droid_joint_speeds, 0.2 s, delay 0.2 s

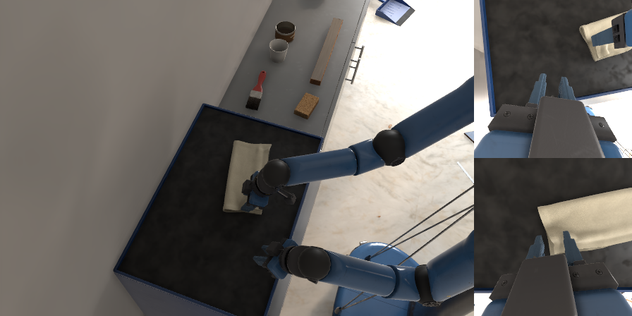R joints -34 43 52 -12 -78 22, 649 112 1018, 35 -1 -94, 20 -98 9, 40. L joints 17 2 115 21 -85 -31, 546 274 1054, 59 -19 -79, -31 -95 0, 28. Torso joints 815. Camera 456 708 2212, 19 -51 -84, -94 -35 0

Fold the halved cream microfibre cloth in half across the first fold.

[0.00, -0.01, 0.03, 0.00, -0.01, -0.01, 0.57, 0.00, 0.01, 0.00, 0.00, 0.00, 0.00, 0.70, 0.000]
